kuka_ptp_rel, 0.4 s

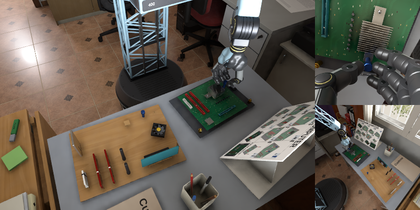R joints -40 50 -41 112 53 39 130, 663 91 823, 0 0 -100, -97 -26 0, 14, tips 0 -18 176, 30 22 177, 0 19 179, -30 10 176. Torso joints 506. Camera 1146 -508 1552, -55 27 -79, 45 89 -1

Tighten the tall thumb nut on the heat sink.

PTP_REL {A1 0.88, A2 -0.67, A3 1.12, A4 0.06, A5 -1.33, A6 -0.67, A7 -4.71}
GRIP(16.8)
SET_thumb({thumb_x 0.0, thumb_y -3.8, thumb_z 0.5})
SET_index({index_x 0.0, index_y 1.6, index_z -0.1})
SET_middle({middle_x 0.0, middle_y 5.2, middle_z 0.5})
SET_ring({ring_x 0.0, ring_y 2.4, ring_z 0.0})
